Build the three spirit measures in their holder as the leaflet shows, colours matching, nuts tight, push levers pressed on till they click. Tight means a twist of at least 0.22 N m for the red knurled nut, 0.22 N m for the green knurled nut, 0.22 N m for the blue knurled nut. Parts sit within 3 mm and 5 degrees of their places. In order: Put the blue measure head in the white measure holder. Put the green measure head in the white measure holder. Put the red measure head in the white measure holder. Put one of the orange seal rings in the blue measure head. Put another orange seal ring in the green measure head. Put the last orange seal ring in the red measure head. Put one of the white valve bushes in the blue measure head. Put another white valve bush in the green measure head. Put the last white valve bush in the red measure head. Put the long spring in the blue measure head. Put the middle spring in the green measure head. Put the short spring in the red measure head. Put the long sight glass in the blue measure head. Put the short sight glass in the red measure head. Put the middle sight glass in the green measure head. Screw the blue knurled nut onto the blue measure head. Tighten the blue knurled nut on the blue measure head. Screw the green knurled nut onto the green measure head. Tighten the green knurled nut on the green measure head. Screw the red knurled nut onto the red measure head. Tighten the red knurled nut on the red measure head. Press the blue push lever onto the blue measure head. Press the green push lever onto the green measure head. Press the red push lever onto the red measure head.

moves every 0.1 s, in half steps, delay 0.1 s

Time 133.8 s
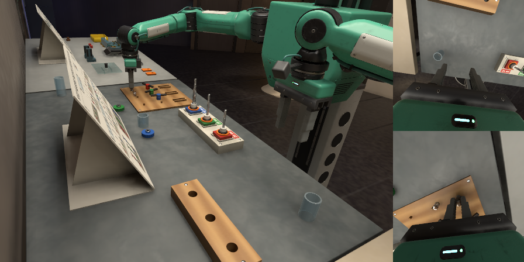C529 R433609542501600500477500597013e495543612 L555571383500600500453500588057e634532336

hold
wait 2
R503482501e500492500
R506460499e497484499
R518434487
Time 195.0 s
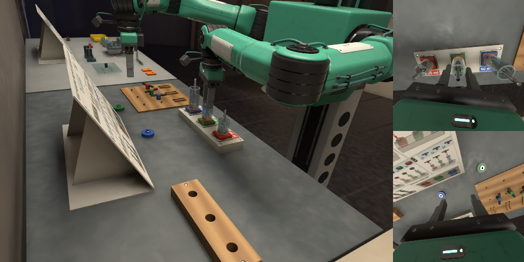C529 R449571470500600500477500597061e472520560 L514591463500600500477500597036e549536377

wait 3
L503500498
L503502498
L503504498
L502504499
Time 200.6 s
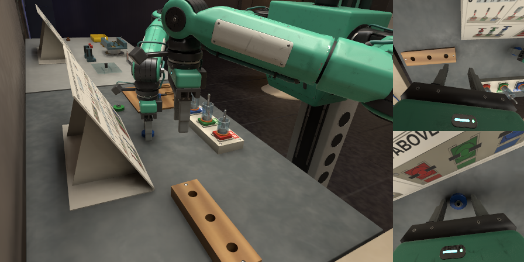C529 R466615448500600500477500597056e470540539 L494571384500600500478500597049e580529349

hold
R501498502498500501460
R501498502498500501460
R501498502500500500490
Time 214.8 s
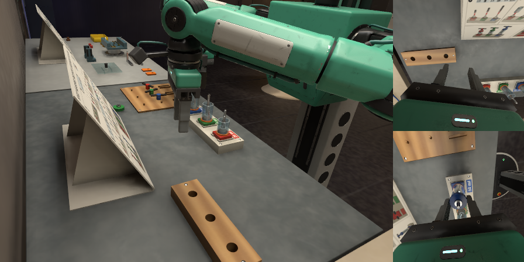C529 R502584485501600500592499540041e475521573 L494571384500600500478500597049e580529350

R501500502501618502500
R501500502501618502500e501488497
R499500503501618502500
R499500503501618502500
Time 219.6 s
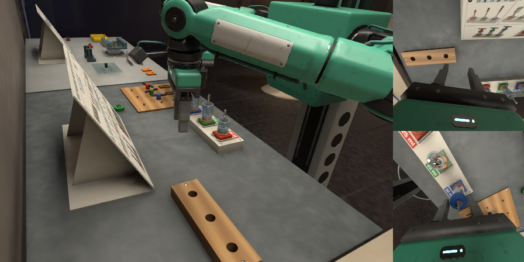C529 R502584485500600500401500489042e474526574 L494570384500600500478500597049e580529350

hold
hold
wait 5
R502498499500536500500
R502498499500574500500
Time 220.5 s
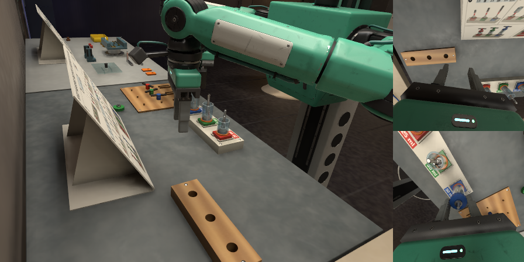C529 R502584485500600500401500489041e474526574 L494571384500600500478500597049e580529350

R503498501500600500500e501490497
R503498501498612501500
R503500501500616500500
R502500499500618500500
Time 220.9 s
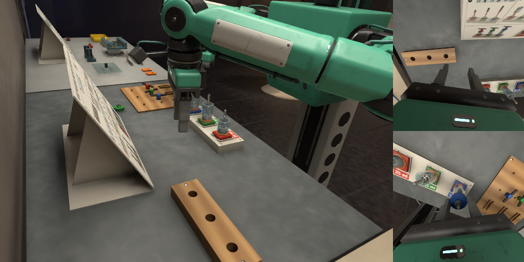C529 R503584485500600500415500553041e474525574 L494570384500600500478500597049e580529350

R500500500500616500500e501490497
R500500500500616500500
R501500502501618502500
R501500502501618502500
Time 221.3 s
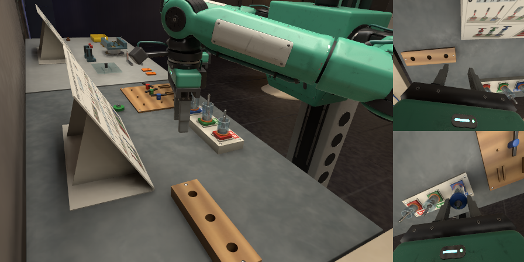C529 R503585485501600500485500599041e475524573 L494571384500600500478500597049e580529350

R501500502500620500500e501492497
R499500503500618500500
R501500502500618500500
R501500502500620500500e501492497
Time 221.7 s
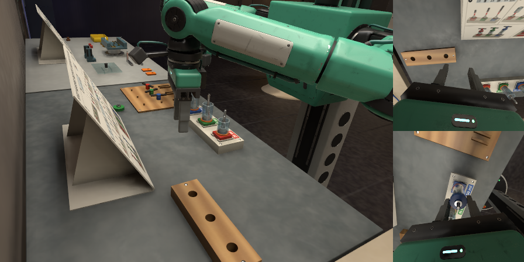C529 R502585485500600499566500575041e475522573 L494571384500600500478500597049e580529350

R501500502502616499500
R501500502502618499500
R501500502500618500500e501494497
R502500503500618500500
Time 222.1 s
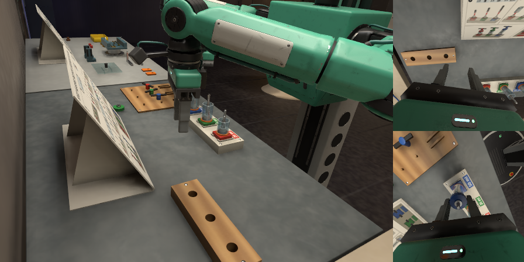C529 R502585485500600500600500498041e475521573 L494571384500600500478500597049e580529350

R501500502500620500500
R503500501500620500500e500494496
R503500501500618500500
R503500501500618500500e501488495
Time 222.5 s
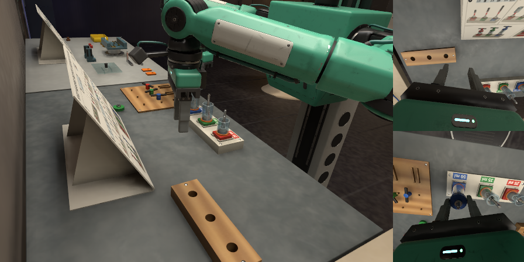C529 R502585485500600500563500422041e475520573 L494570384500600500478500597049e580529350

R503500501500618500500
R503500501500618500500
R503500501500618500500e501492497
R503500501500614500500
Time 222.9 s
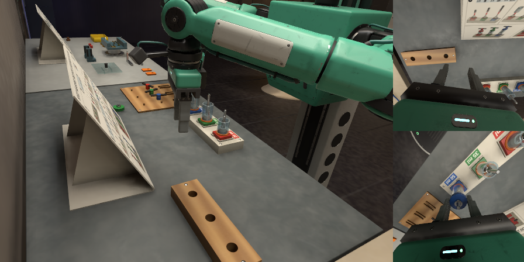C529 R502585485500600500481500402041e475518573 L494571384500600500478500597049e580529350

R503498501500594500500
R503498501500568500514
R502498499500536500509
R500498500500512500500
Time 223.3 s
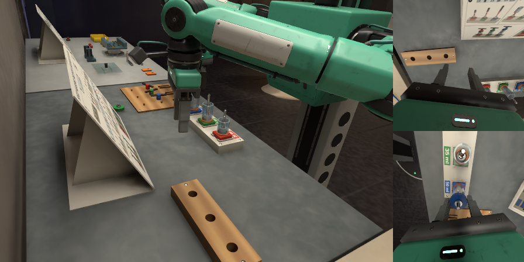C529 R502585485500600500423500436053e476516573 L494571384500600500478500597049e580529350

hold
R503500501500494500500
R503500501500462500500
R501498502500428500500e500500500
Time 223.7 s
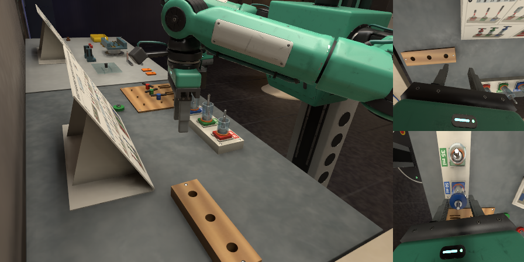C529 R502585485500600500420500439050e476516573 L494571384500600500478500597049e580529350

R501498502500400500500
R501498502498386501500
R500500500500380500500e497510499
R500498500500380500500
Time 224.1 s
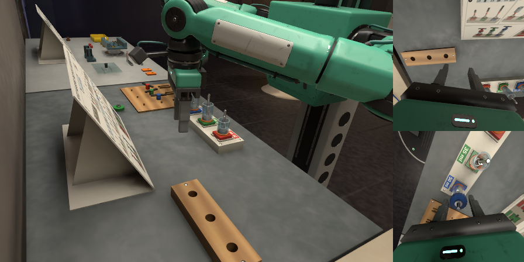C529 R502585485500600500475500403050e475518573 L494571384500600500478500597049e580529350

R503498501500380500500
R503498501500380500500e497510499
R503498501500380500500
R503498501498378501500
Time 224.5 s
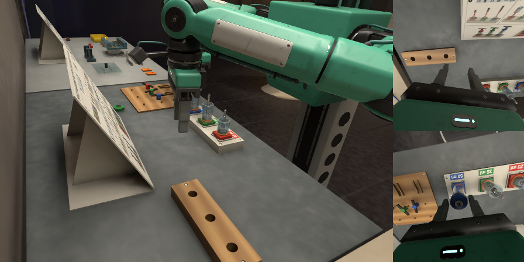C529 R502585485500600500559500419050e475519573 L494571384500600500478500597049e580529350

R503500501498380501500e499506503
R503500501500380500500
R503498501500378500500
R503498501500380500500
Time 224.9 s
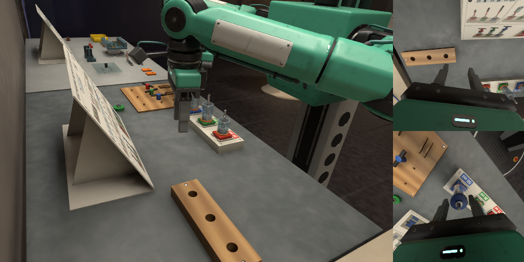C529 R502585485500600500600500495050e475521573 L494571384500600500478500597049e580529350

R503498501500380500500e498508497
R503500501500384500500
R503500501500404500500
R503498501500430500500e499504498
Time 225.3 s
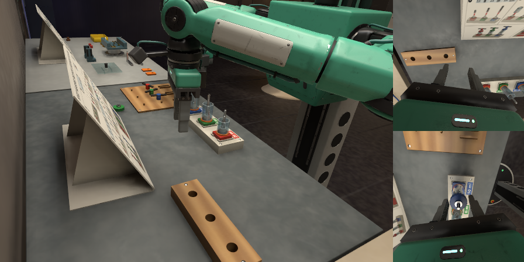C529 R502585485500600500567500574050e475523573 L494570384500600500478500597049e580529350

R503498501500462500500
R503498501500488500460
R501498502500498500460
R501498502500500500460
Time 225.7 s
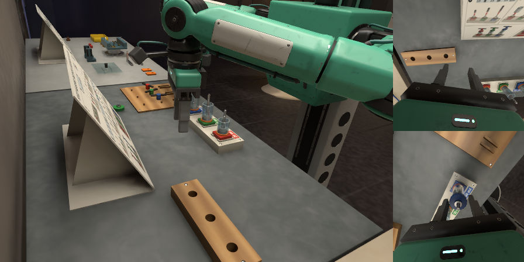C529 R503585485500600500540500592041e474523573 L494571384500600500478500597049e580529350

hold
hold
hold
R503498501500538500500
R503498501500576500500e501494497
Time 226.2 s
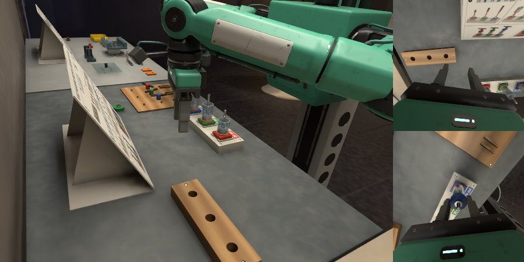C529 R502585485500600500540500592040e475523573 L494571384500600500478500597049e580529350

R501498502500592500500
R501498502500592500500
R501498502501592502500
R503498501501592502500e500488496
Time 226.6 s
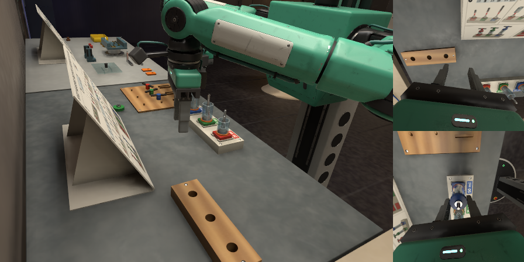C529 R502585485501600500585500552040e475523574 L494571384500600500478500597049e580529350

R502498499500594500500
R502498499500592500500
R501498502500586500500
R501498502500578500500
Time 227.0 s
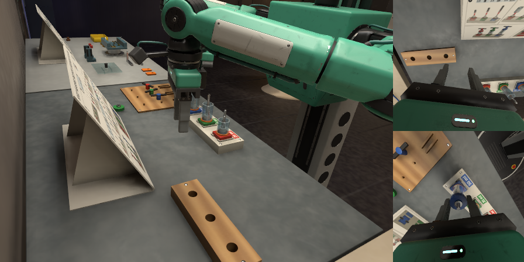C529 R502585485500600500599500487040e475521573 L494571384500600500478500597049e580529350

R501498502500566500500e501494497
R501498502501558502500
R501498502501546502500
R501498502501540502500
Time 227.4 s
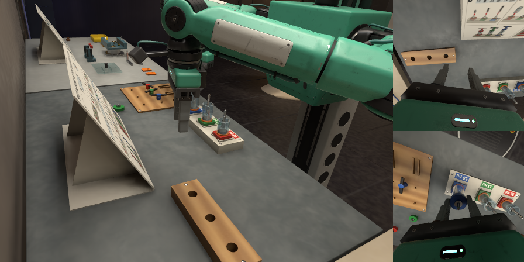C529 R502585485501600500581499441040e475520573 L494570384500600500478500597049e580529350

R503498501501534502500
R503498501501530502500
R503498501500526500500
R501498502500522500500e502492499
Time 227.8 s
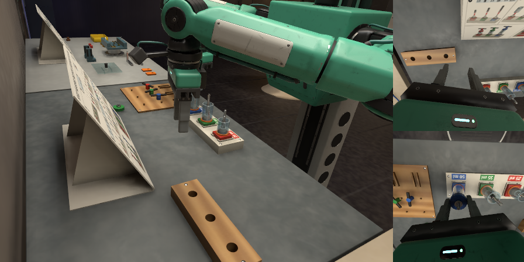C529 R503585485500600500562500422040e475520573 L494571384500600500478500597049e580529350

R501498502500520500500
R501498502500522500500
R501498502500522500500
R501498502501522502500
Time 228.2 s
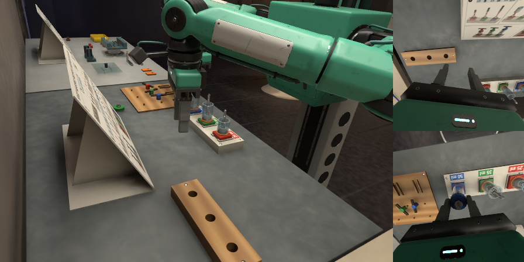C529 R502585485500600500549500413040e475519573 L494571384500600500478500597049e580529350

R503498501501522502500
R503498501501522502500
R501498502500516500500
R501498502500510500500
